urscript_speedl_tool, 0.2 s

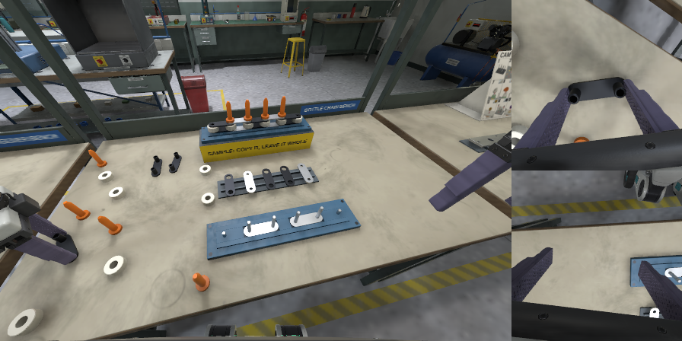R 390 251 164, 0 100 0, -100 0 0, 128. L -475 429 156, 0 100 0, -77 0 64, 79. Base. Camera 450, 0 72 69, 100 0 0

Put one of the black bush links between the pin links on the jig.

speedl(in_tool([0.000, 0.000, 0.000, 0.00, 0.00, 0.00]), a=5) # right
rq_move(0) # right
speedl(in_tool([0.004, -0.003, -0.069, 0.00, 0.00, 0.00]), a=5) # left
rq_move(124) # left
set_base([0.000, 0.000, 0.00])
